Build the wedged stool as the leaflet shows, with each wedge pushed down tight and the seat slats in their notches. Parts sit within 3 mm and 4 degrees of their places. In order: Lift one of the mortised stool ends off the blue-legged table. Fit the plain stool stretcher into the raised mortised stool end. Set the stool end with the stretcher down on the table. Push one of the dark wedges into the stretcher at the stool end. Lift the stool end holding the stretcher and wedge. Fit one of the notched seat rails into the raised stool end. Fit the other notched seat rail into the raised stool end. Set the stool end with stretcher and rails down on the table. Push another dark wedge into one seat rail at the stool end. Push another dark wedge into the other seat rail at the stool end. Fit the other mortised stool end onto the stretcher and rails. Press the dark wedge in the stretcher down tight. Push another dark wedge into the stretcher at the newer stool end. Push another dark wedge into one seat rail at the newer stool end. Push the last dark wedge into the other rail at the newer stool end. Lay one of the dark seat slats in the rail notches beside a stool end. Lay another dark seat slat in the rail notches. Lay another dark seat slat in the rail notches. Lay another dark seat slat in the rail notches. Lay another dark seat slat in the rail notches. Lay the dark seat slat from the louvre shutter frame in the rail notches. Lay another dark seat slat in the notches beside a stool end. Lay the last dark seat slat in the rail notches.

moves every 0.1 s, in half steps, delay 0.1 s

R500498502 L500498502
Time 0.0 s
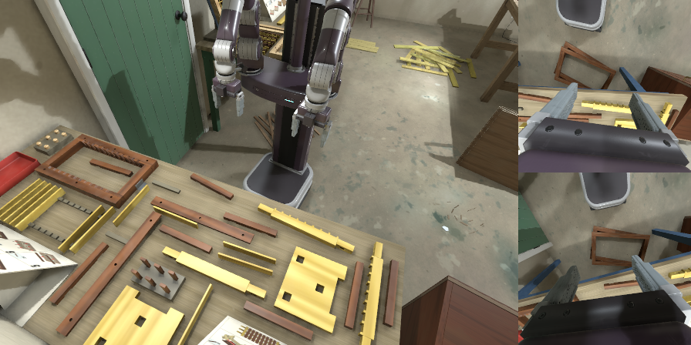C549 R471660471500600500586500450094e483565528 L543655424500600500586500450094e562564481

R500494502 L500494502
R500486502e500486500 L500484502e500486500
R500472502e500472498 L500472502e500472500
R500460502e500460500 L500458502e500460500
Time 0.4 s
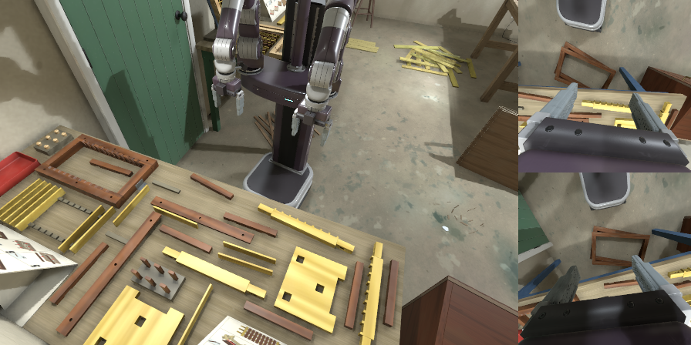C549 R471658471500600500586500450094e483565528 L543652423500600500586500450094e562563482

R500450504e500456502 L500448504e500456502
R500444502e500454504 L500444504e500454502
R500446502e500454502 L500448502e500454500
R500454502e500454500 L500454502e500456498
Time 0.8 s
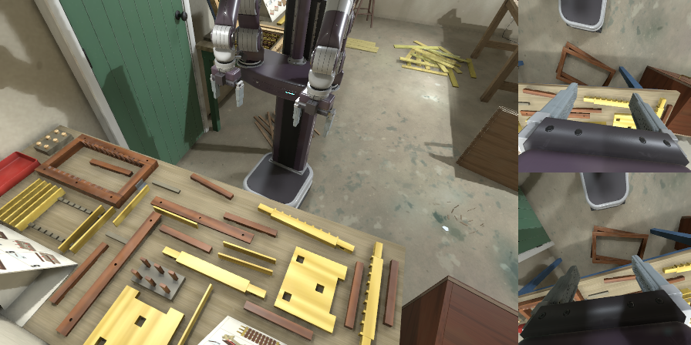C549 R471648471500600500586500450094e484556529 L543642424500600500586500450094e562554482

R500456502e500456498 L500456502e500458498
R500456502e500456500 L500456502e500458500
R500456504e500458500 L500456502e500458500
R500456504e500458500 L500454502e500456500
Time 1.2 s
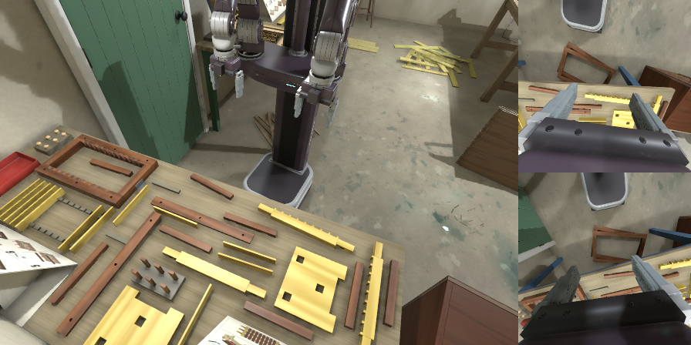C549 R471638471500600500586500450094e484546529 L543633423500600500586500450094e562545482

R500454502e500456500 L500452502e500456500
R500454502e500454498 L500454502e500456498
R500456502e500456498 L500456504e500456500
R500456502e500458498 L500456502e500458500
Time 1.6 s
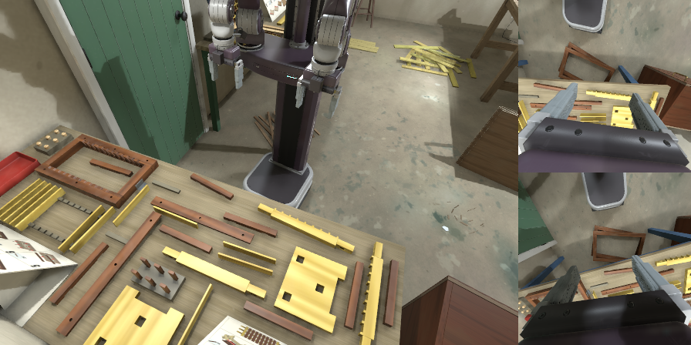C549 R471629471500600500586500450094e484537529 L543624423500600500586500450094e562535482

R500462502e500458496 L498462502e498460496
R500476504e498468494 L500476502e498468494
hold
L500496504
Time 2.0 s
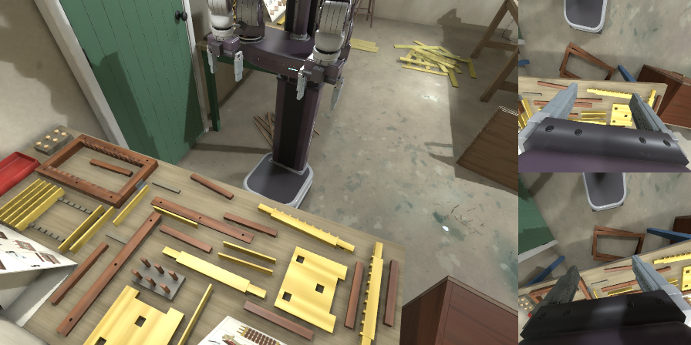C549 R471623471500600500586500450094e483529528 L543617423500600500586500450094e562527481

R500498502
hold
hold
R491502511 L510504505500494500473
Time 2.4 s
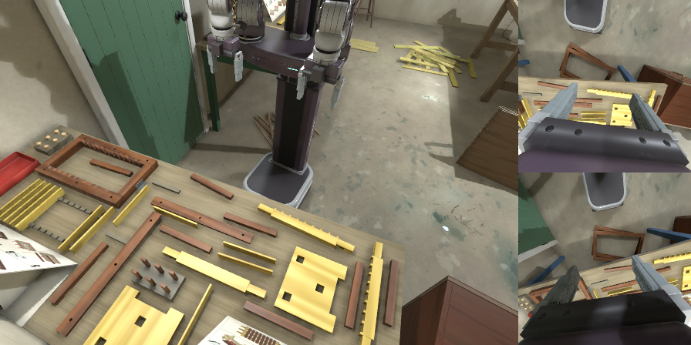C549 R471623471500600500586500450094e483528528 L543617424500600500586500450094e562527481

R478508522 L525514512500484500500
R459518543 L548528524500468500500
R443526563 L569542537500454500500
R428532580 L586556547498444500500
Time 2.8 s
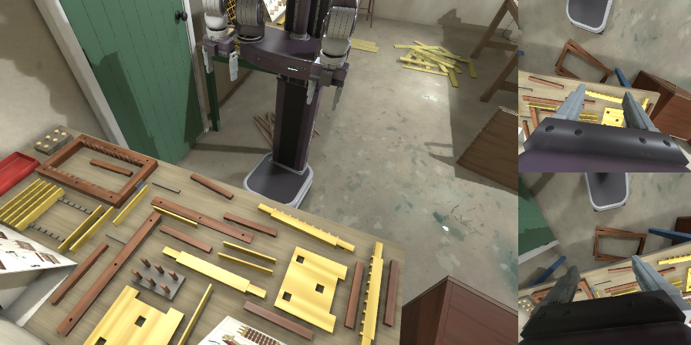C549 R465626477500600500587500450094e482528530 L550622426500600501593501464067e564526482

R417538591 L596564552498436498500
R413542595 L603566554500432498500
R413544593 L606564552500432498500
R411544591 L608566550500432498500
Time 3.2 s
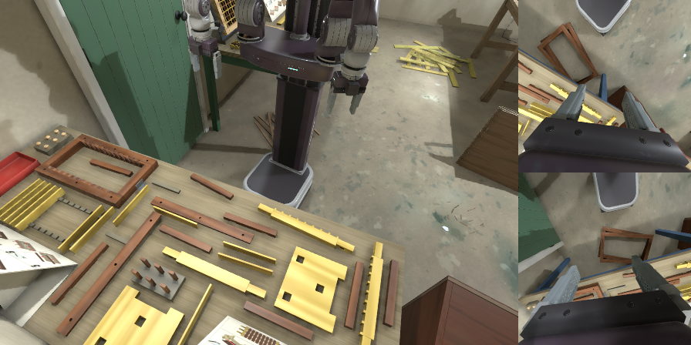C549 R449635495501600499586499450094e475528536 L571636436499600500600501510067e570527483

R411544591 L606568550500432498500
R419542587 L604568552500432498500
R430536578 L600568552500432498500
R448526558 L600568552502432498500
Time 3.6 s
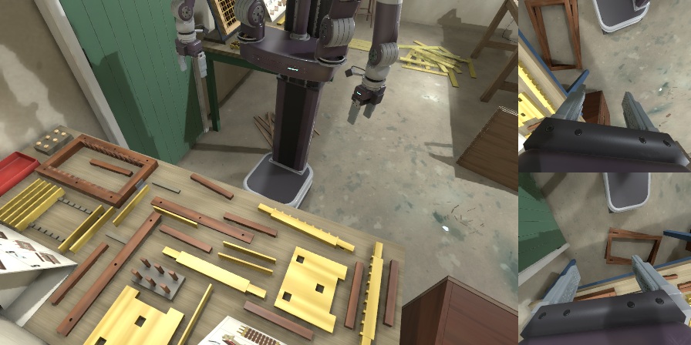C549 R431644513502600499587498450094e465531539 L593650446499600499583502556067e582531478

R467520539 L602570550502432498500
R483510517 L604570548500432496500
R494502506500500502500 L604568550500430496500
L602566552500430498500
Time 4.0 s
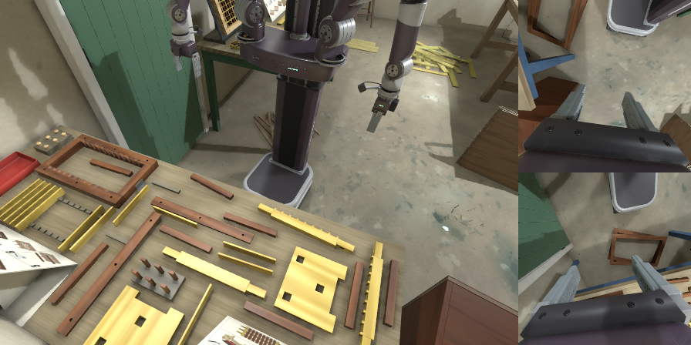C549 R425647520501600500586499450094e459533541 L614665456499600499546501589067e599540473

L602566552500432498500
L604568550502432496500
R498500500 L604568550502432496500
R498500500 L606570548500432498500
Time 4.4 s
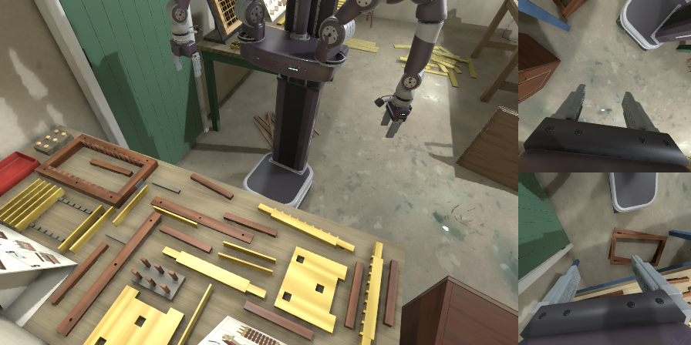C549 R425647520500600499586499450094e459533541 L635679466499600500498500600067e619553476

L606570548500432498500
L598566546502436498500
L588556543502444496500
L567540533500458496500
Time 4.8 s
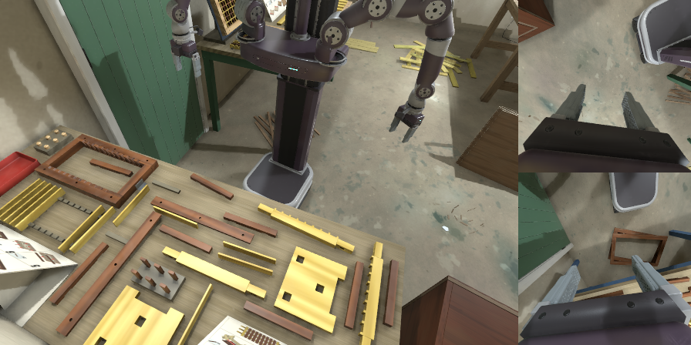C549 R425647520500600499586499450094e458533541 L656694475499600500453500588067e635569483

L544524523500472498500
L523510510500486498500
hold
hold
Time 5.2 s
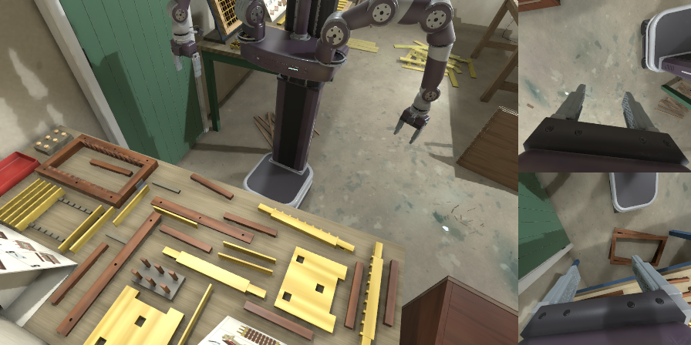C549 R425647520500600499586500450094e458533541 L664699479499600499438500578067e641576488

hold
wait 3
R496500502 L498496502
hold
hold
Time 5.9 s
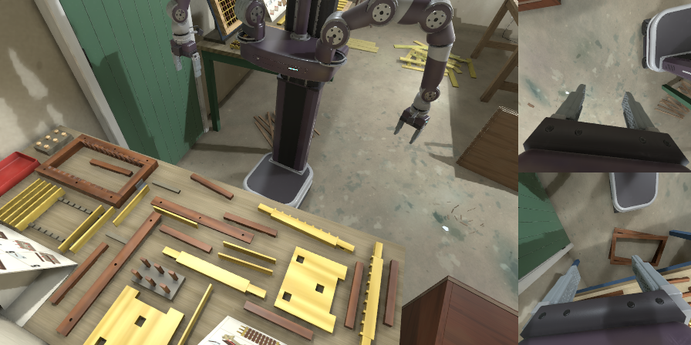C549 R425647520500600499586500450094e458533541 L664699479500600499438501578067e640576488

hold
L498500500
B500503495
L498498500 B501507487
B501513478
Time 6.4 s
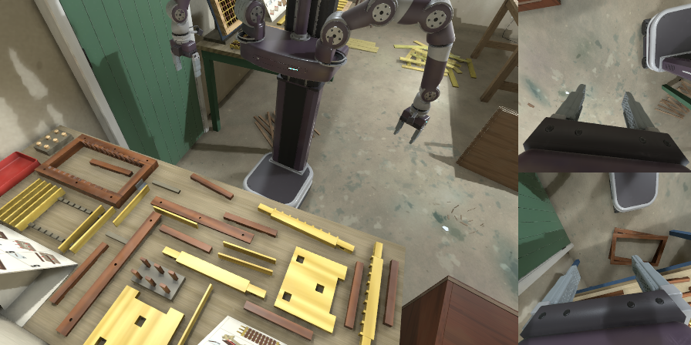C549 R425648521500600499586499449094e459533541 L664699478500600499438501579067e641576487

R502498498 B502518469
B503523459
B503528451
B504532443
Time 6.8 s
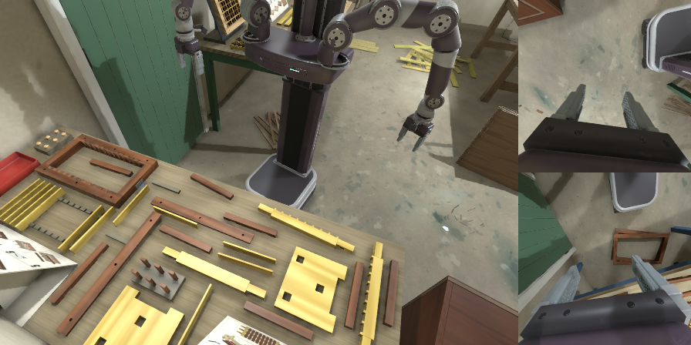C549 R429647526500600499582499442094e464533544 L663698463500600499445501584067e640576474

B505536436
B506539430
B506542426
B506545421
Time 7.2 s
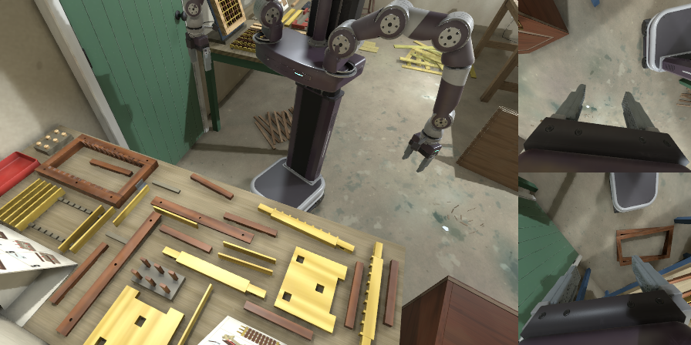C549 R438647537500600499570499428094e475533548 L657698433500600499461501592067e636576448

B507547418
B507547416
B507547415
B507548415
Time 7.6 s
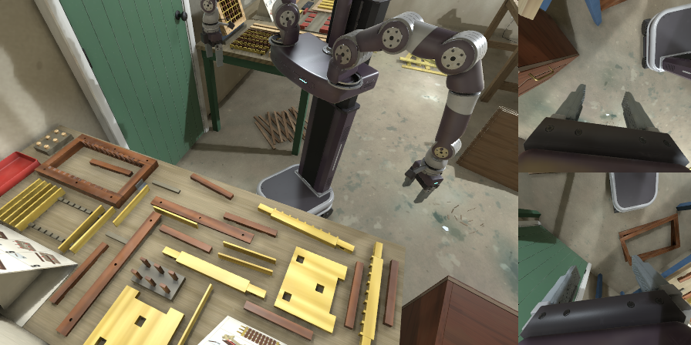C549 R452647548500600499551499414094e491533550 L641699395500600499484500599067e624576415

B507547417
B507546419
B507544423
B506541427
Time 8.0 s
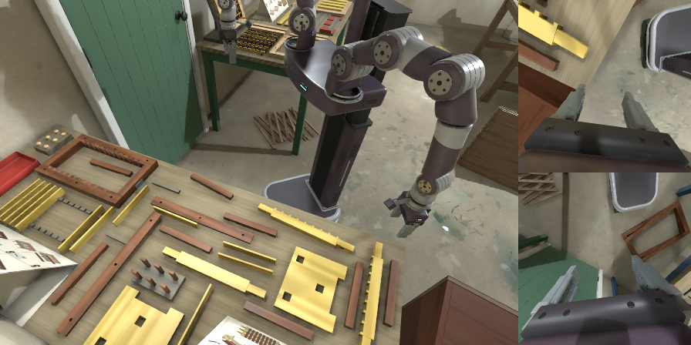C549 R469647556500600499529500404094e508533548 L615699362499600500508500600067e604576385

B505538432
B505534439
B504530446
B503526454
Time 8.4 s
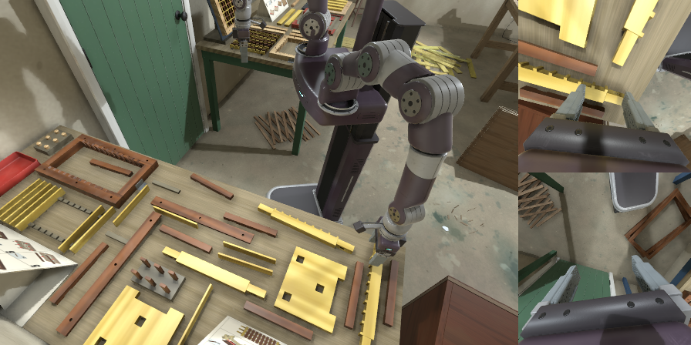C549 R484647559500600499509500400094e520533544 L589699340499600500528500596067e582576365

B502522463
B502516472
B501511481
B500505490
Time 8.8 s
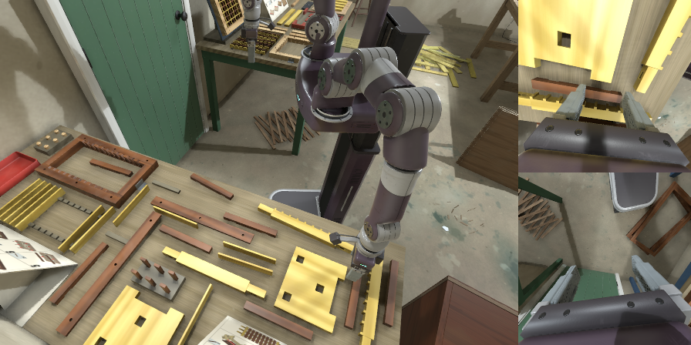C549 R493647559500600500498500400094e527533540 L572699330500600500539500592067e568576355

hold
hold
hold
hold
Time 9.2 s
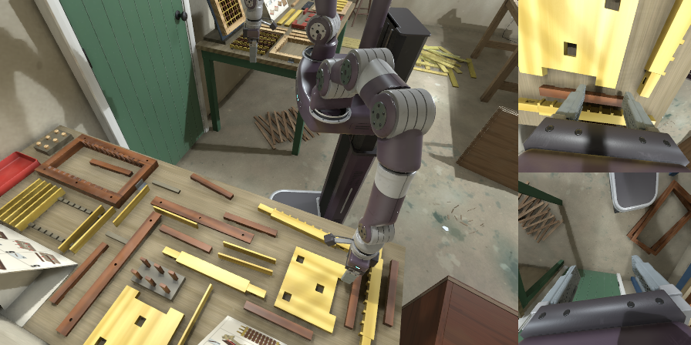C549 R494647560500600499496499400094e528533540 L569698329499600500540501591067e566576354

L500510498
L498520500
L498530504
L498536506
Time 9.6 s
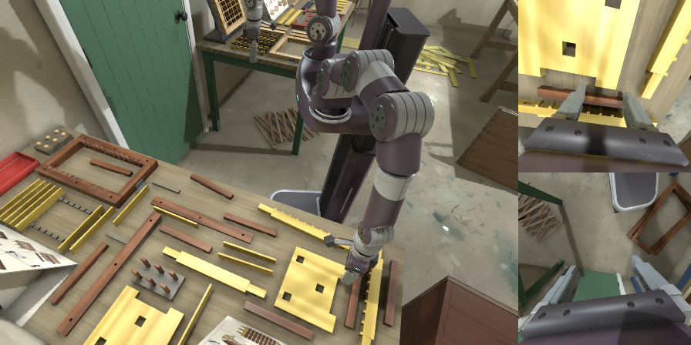C549 R494647559500600500496500400094e528533540 L569701328499600500540500591067e566578353

L500534504
L500526504
L500522502
L500522502
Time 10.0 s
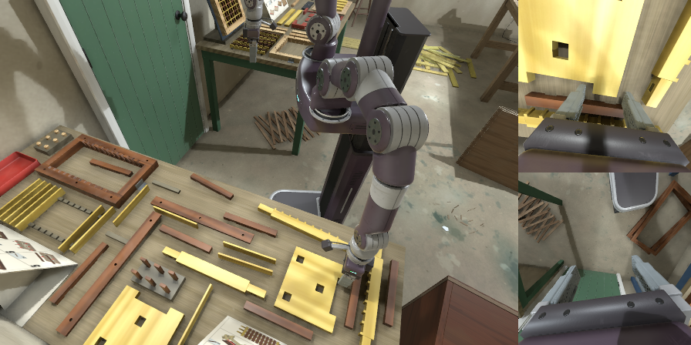C549 R494647559500600500496500400094e528533540 L569708329499600500540500591067e566585352

L500518500
L502512500500500498500
hold
hold
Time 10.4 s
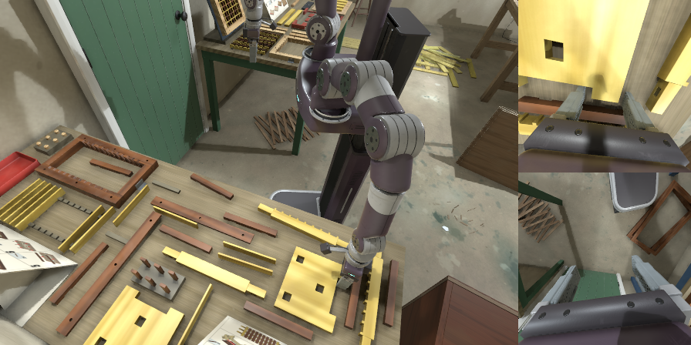C549 R494647559500600500496500400094e528533540 L569712329500600500540500592067e566589351

hold
L500498500500500500460
L500498500500500500460
L498498502500500500460
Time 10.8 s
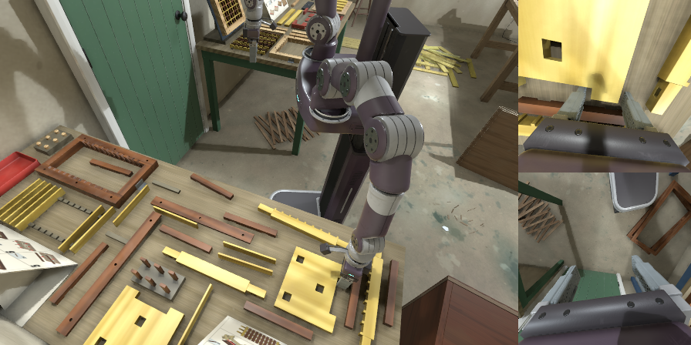C549 R494647559500600500496500400094e528533540 L569712329500600500540500592049e566589351

L498498502500500500490
L500498502500500500490
L500498502500500500490
hold
hold
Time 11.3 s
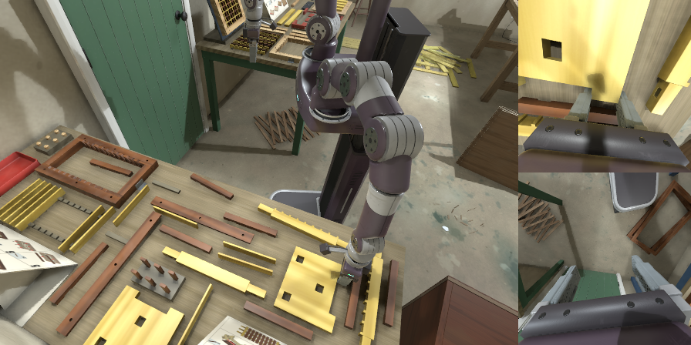C549 R494647559500600500496500400094e528533540 L569712329500600500540500591044e566589351

hold
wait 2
R499500490498508500460 L500490500
R496500474494516500460 L500480502
R494500448490530503463 L496462502500502502500
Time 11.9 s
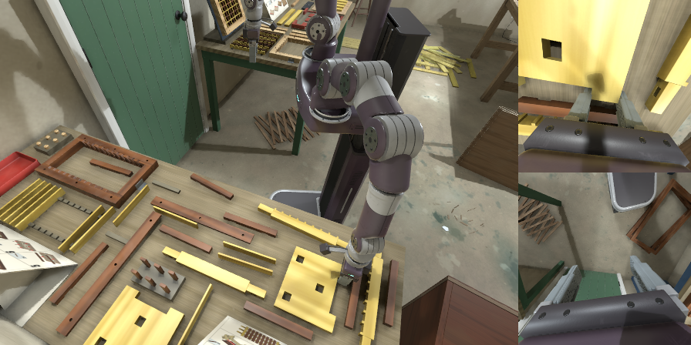C549 R494647558500600499492499400073e528533539 L569711329501600500540499592044e566589351

R492500426484544503500 L491450509502504506500
R489498407480556502500 L473446518507512509500
R486496395476564498500 L457452534511520513500
R485494389472566496500 L432462554518528521500
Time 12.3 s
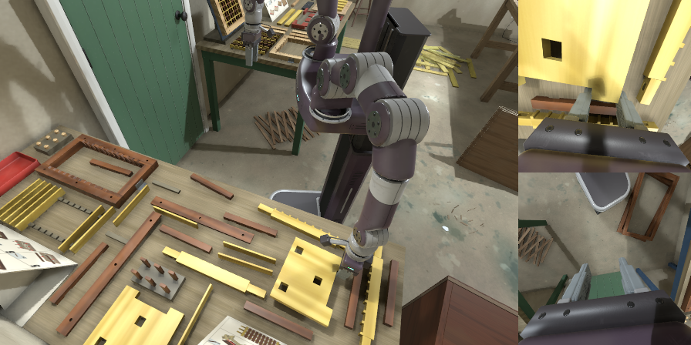C549 R492647541496599489460488409052e529532535 L565702332497600504546498589044e565580353

R485492387469566494500 L415470569520536526500
R487494389467566491500 L406476578523540532500
R487494389465564487500 L402476580521540536500
R487492389465562485500 L398470584519540539500
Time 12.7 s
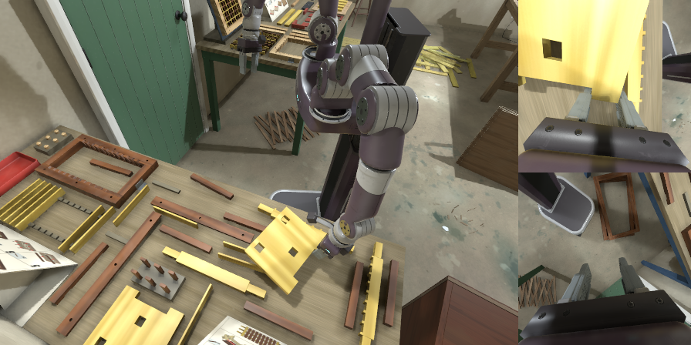C549 R489646517492596472422477442052e528532528 L548696346483596521569496573045e558575355

R487492385464562481500 L395466587515540541500
R489492385462560477500 L392464585513538543500
R491492384462558475500 L390466583511536543500
R491490384462556473500 L388466585506534544500
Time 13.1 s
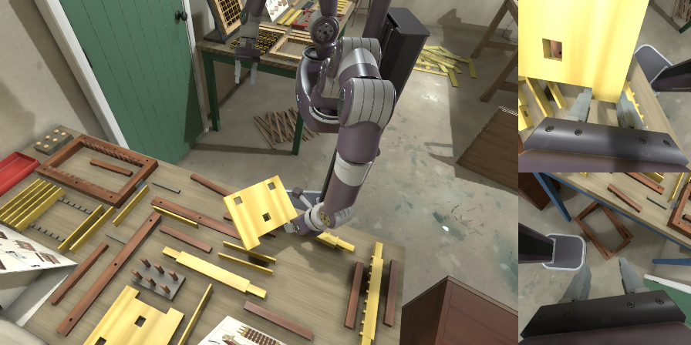C549 R486645493490588454403482486052e525533522 L526690363467586538586510550044e549573357

R491490386461554469500 L389466589502530544500
R489488391461552465500 L391466587498528544500
R489488393461550463500 L396468583495526543500
R489486393461548459500 L409470569493520537500
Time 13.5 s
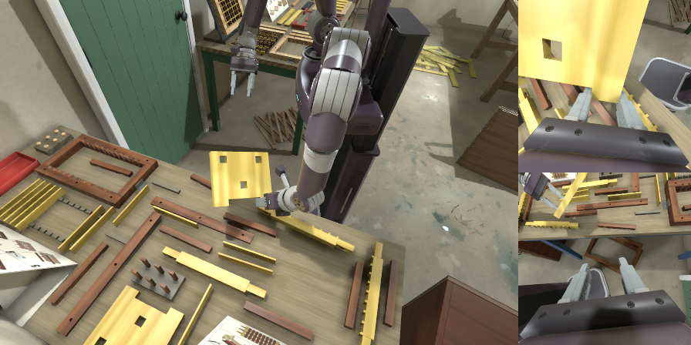C549 R483644469488577437404507526052e521537514 L503684381454575547589535530044e536573363

R489484393460546457500 L426474554494514529500
R489484393462542455500 L453482536495508518500
R492484394462538455500 L476488520497504512500
R494490404467532459500
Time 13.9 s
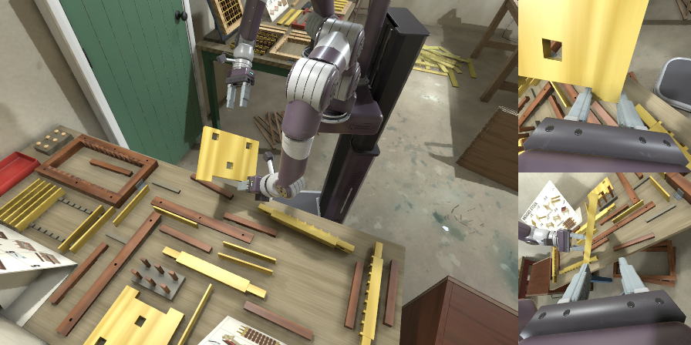C549 R480642447488562423424545548052e516542504 L490680391447570548584550520044e526572371

R493498416473526466500 L500494504
R495506434482516477500 L502496504502500502500
R496510452489508487500
R496506474494504494500 L500496502
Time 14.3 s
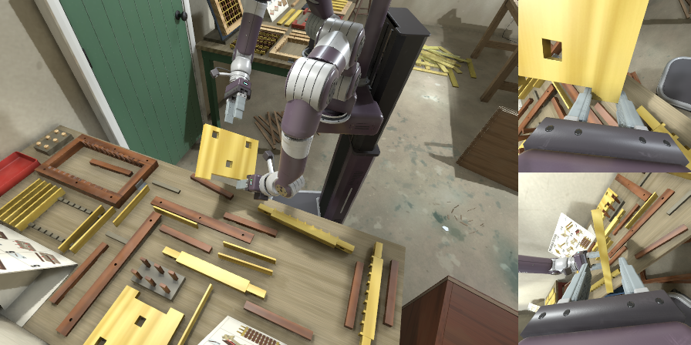C549 R479642430488552415444567549052e512549495 L489680391446569548583552519044e526572371

R499502490
R502500498
L502496504502500504500
hold
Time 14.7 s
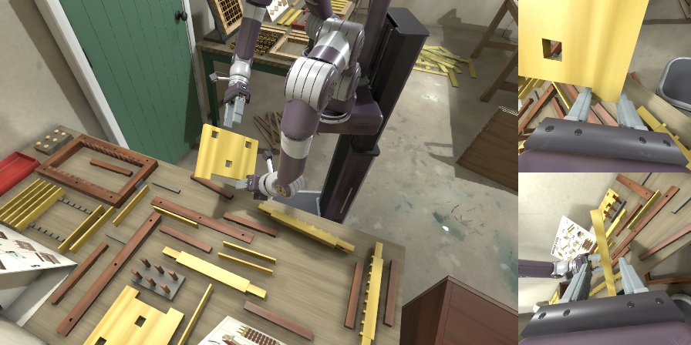C549 R478643427488551415446569548052e511552492 L489680391446569548583552519044e526572371

L502498502
hold
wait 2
R504496504 L504494502
hold
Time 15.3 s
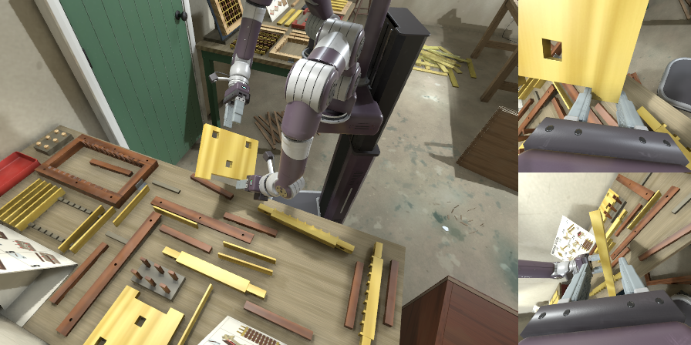C549 R478643427488551415446569548052e511552492 L489680391445568549583552520044e526572371

hold
hold
R502502494
R501508484
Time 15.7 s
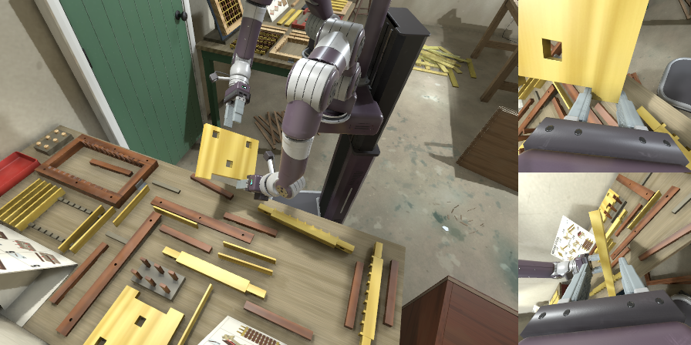C549 R478643427488551415446569548052e511551492 L489680391445568549583552520044e526572371

R500514478502498500500
R500516474
R498516474
R498514476
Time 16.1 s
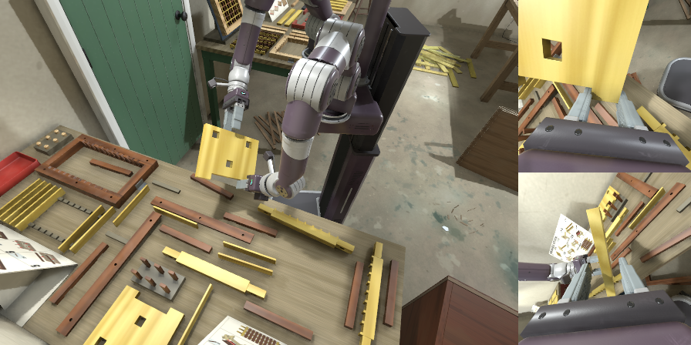C549 R478646422489552415445568549052e510554489 L489680391445568549583552520044e526572371

R498518470 L502496504
R499522464
R499518466
R500512474
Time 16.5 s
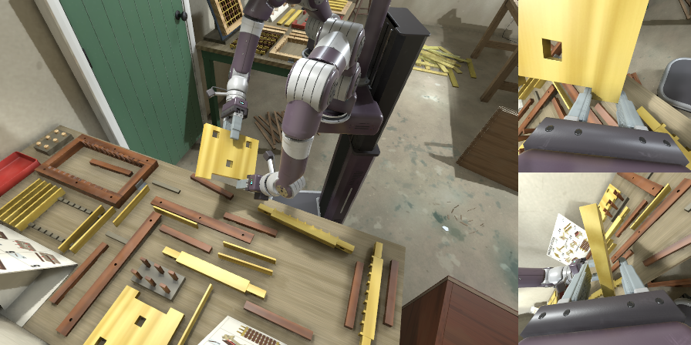C549 R477651415489552415445568549052e509559484 L489680391445568549583552520044e526572371

R501508486
R502502494
R502500500
hold
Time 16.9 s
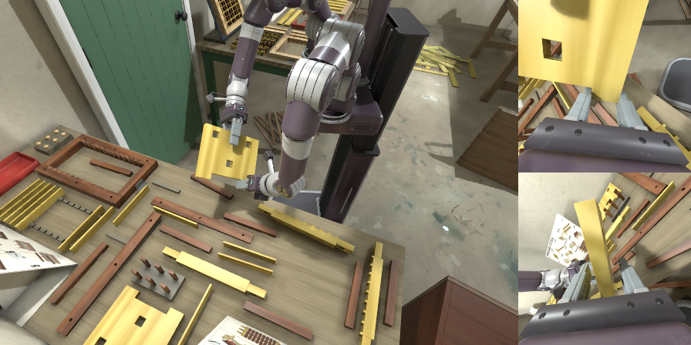C549 R476652411489551415445568549052e509562481 L489680391445568549583552520044e526572371

R502498502
R502498502500500500460
R502498502500500502460
R502498502498500502461
hold
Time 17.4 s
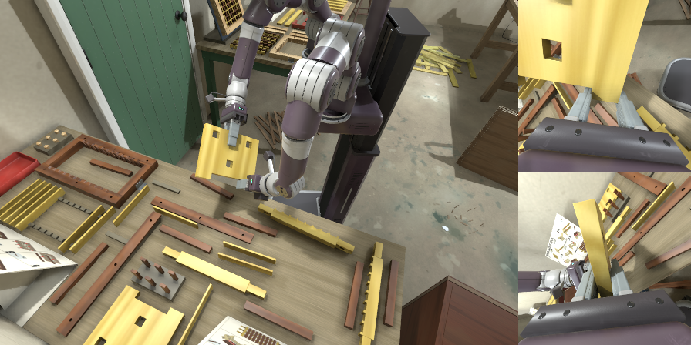C549 R476653411489552415445568549023e509562481 L489680391445568549583553520045e526572371

R502498502500500500500
L502498504502500500500
R502498502
L502496502
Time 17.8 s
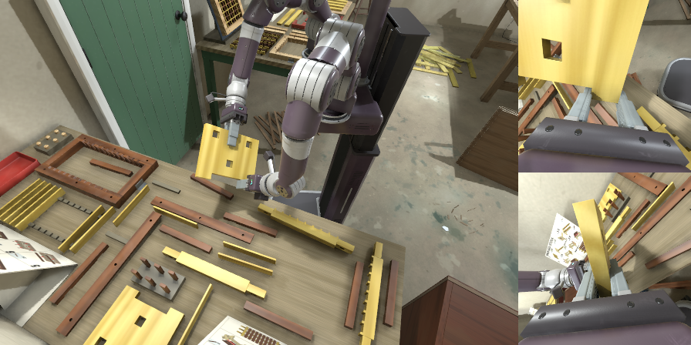C549 R476653411489552415445568549023e509562481 L489680391445568549583552520044e526572371

hold
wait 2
L502498502500500500523
hold
hold
